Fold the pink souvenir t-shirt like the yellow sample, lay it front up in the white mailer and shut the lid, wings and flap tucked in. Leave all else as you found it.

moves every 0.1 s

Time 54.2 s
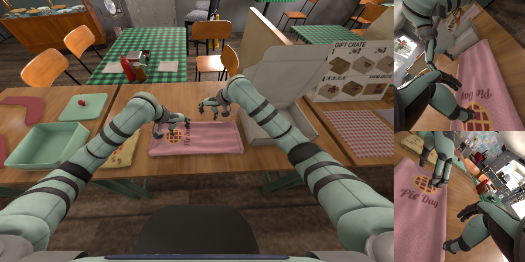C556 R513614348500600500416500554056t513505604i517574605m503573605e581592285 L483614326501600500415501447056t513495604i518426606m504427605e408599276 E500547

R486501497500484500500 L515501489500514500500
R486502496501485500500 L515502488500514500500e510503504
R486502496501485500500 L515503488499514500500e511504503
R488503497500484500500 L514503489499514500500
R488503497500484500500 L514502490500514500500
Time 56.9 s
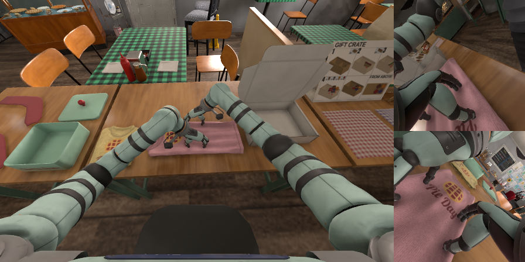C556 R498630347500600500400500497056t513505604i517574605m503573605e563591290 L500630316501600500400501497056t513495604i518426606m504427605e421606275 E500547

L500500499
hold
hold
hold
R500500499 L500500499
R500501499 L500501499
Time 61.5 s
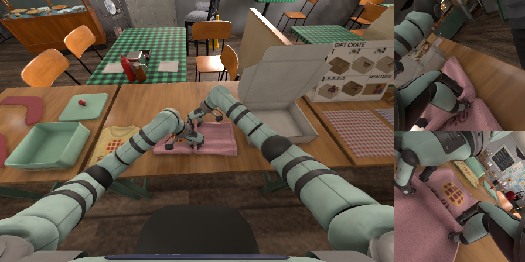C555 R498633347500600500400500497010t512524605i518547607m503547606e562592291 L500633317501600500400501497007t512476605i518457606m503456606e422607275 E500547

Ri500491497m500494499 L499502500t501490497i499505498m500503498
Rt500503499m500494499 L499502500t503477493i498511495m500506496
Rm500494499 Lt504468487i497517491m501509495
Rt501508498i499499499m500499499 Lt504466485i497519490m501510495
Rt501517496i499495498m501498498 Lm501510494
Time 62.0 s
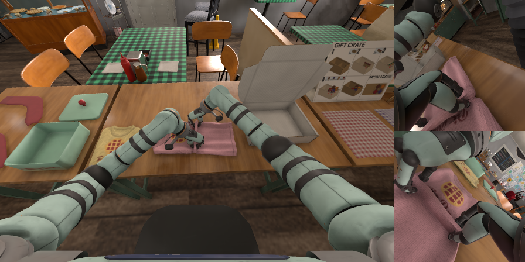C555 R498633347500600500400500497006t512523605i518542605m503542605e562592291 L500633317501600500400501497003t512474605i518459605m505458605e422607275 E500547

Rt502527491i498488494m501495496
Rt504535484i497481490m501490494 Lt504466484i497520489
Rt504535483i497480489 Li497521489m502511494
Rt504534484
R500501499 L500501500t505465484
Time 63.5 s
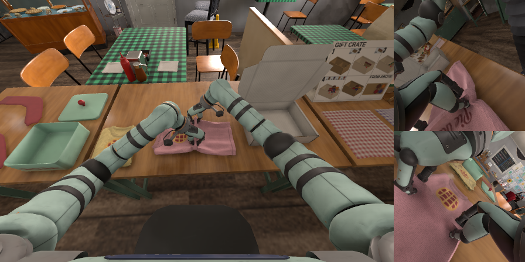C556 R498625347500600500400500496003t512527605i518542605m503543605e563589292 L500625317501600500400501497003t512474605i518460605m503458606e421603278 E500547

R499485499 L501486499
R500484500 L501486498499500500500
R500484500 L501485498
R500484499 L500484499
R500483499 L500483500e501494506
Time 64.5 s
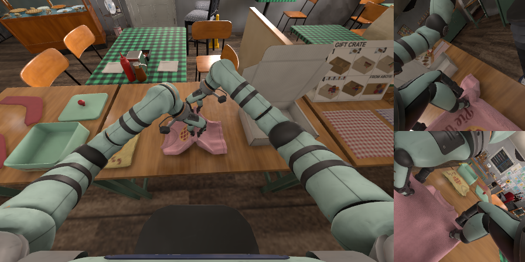C556 R497607347500600500400500496003t512527605i518542605m503543605e565581296 L501607317501600499400501497003t512474605i518460605m503458606e420593286 E500547

R500477500 L500477500
R501477500 L500476500
R501478500 L501478500
R500487500 L501487500e503495504
R500495499
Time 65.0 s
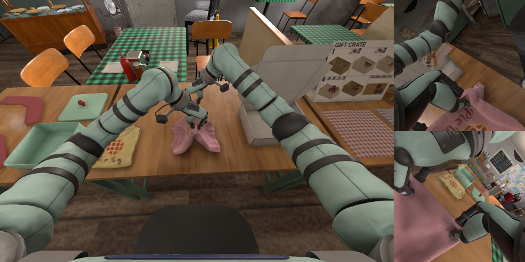C556 R497597348500600500400500496003t512527605i518542605m503543605e565575298 L501597318501600499400501497003t512474605i518460605m503458606e420586291 E500547

hold
hold
hold
R500498499 L500497499
R500493499 L500492499
R500487499 L499487499
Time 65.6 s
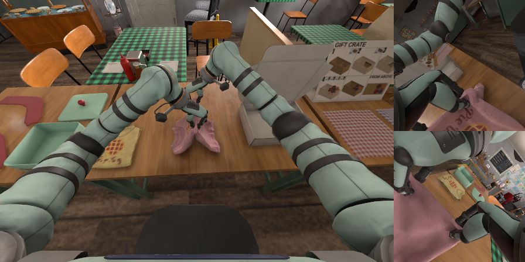C556 R497596348500600500400500496003t512527605i518542605m503543605e565574299 L501595318501600499400501497003t512474605i518459605m503458606e420585291 E500547

R500484500 L499485500
R500484500 L500484500
R501484500 L500485500
R500484500 L501485501
R500484500 L500485501
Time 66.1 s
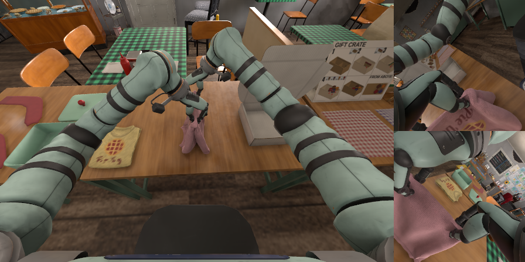C556 R497588349500600500400500496003t512527605i518542605m503543605e565569300 L501587319501600499400501497003t512474605i518459605m503458606e420579294 E500547

R501484501 L499484501
R501484501 L499484501
R500485501 L500484500
R500484501 L501484499e504493504
R500484500 L501484499
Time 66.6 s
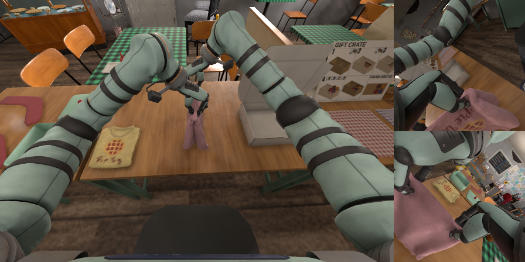C556 R497580350500600500400500496003t512527605i518542605m503543605e564563302 L501579319501600499400501497003t512474605i518459605m503458606e420573297 E500547

R500484500 L500484500
R501485501 L500484500
R501484501 L501484501
R500484500 L501484501
R500484499 L500485501
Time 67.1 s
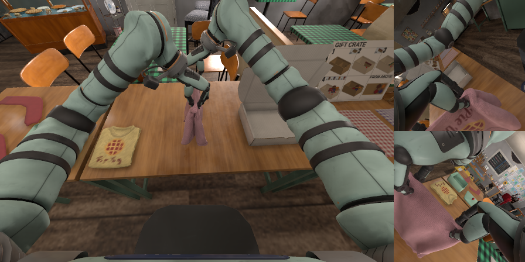C556 R497572351500600500400500496003t512527605i518542605m503543605e563557303 L501571320501600499400501497003t512474605i518459605m503458606e421567299 E500547

R501485499 L500484501
R501485500 L500483501
R501484500 L500484500
R500484500 L500484500
R499485500 L500485500
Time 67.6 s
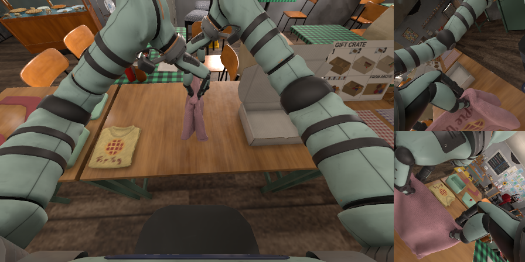C556 R498564352500600500400500496003t512527605i518542605m503543605e562551304 L501563321501600499400501497003t512474605i518459605m503458606e421560301 E500547

R500490500 L500490500
hold
hold
hold
hold
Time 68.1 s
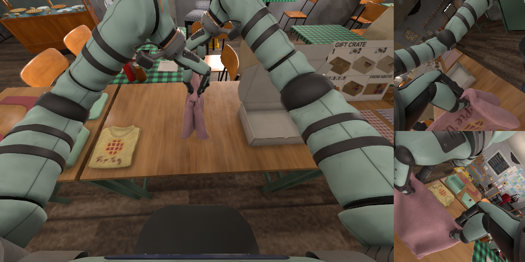C556 R498562352500600500400500496003t512527605i518542605m503543605e561550304 L501562322501600499400501497003t512474605i518459605m503458606e421558301 E500547

hold
R501499498 L501498498
hold
hold
hold
R500498498
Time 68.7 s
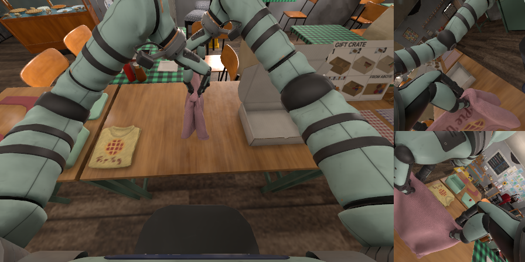C556 R498562352500600500400500496003t512527605i518542605m503543605e561550304 L501562321501600499400501497003t512474605i518459605m503458606e421558301 E500547

hold
hold
hold
hold
hold
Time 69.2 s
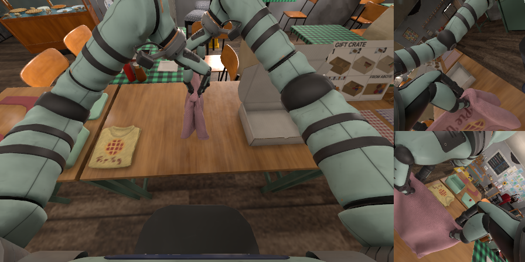C556 R498562352500600500400500496003t512527605i518542605m503543605e561550304 L501562321501600499400501497003t512474605i518459605m503458606e421558301 E500547

hold
hold
hold
hold
R500503500501500502500 L500503500502500501500
R501508502502500504500 L500508502503500503500
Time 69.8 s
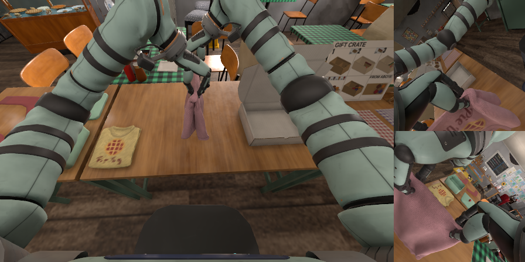C556 R498564353498600501400498496003t512527605i518542605m503543605e561551304 L501563322499600501400500497003t512474605i518459605m503458606e421558301 E500547

R501509503503500504500 L501511503503500504500e505508500
R501509503503500503500 L501511503503500504500
R500509502503500503500 L501510503503500503500
R500509502503500504500 L500510502503500503500
R500509502503500504500 L500510502503500504500
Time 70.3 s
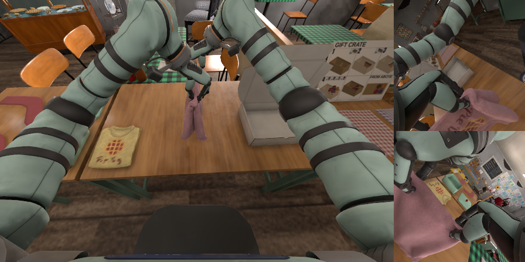C556 R497570355491599506400491496003t512527605i518542605m503543605e564558303 L501570324493600506400493497003t512474605i518460605m503458606e423561301 E500547

R500510502503501504500 L501510502503500504500
R501509502502501504500i497479489 L502510502503500503500
R501509502502500503500 L501510502503500503500
R501509503503500503500 L501510502503500504500
R501509503503500504500m502489494 L501510502503500504500
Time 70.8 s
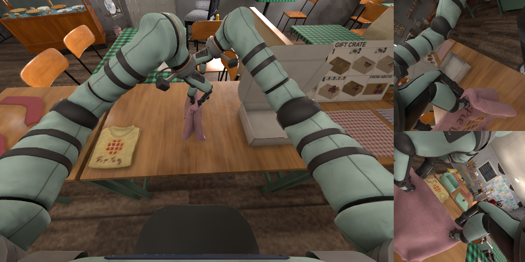C556 R497576357484598511401485496003t512527605i518542605m503543605e565564301 L501576327486598511401486497003t512474605i518460605m503458606e424563301 E500547

R501509503503500504500t505534483 L501510503503500503500
R500509502503500504500 L501511503503500503500
R500510502503500503500 L501511503503500504500
R500508502503500503500 L501509502503500503500e506508500
R500504501 L501504501502500502500
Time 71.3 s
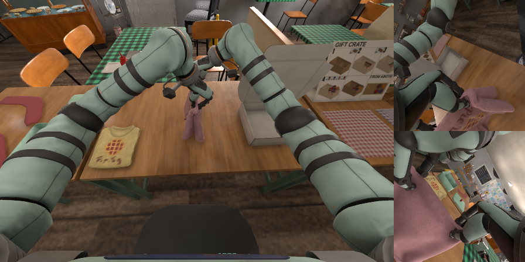C556 R497581359478596516402479495003t512527605i518543606m501543605e566571299 L502582329480597516402481496003t512474605i518460605m503458606e426566301 E500547

L500500500
hold
R500499498
hold
B500495500
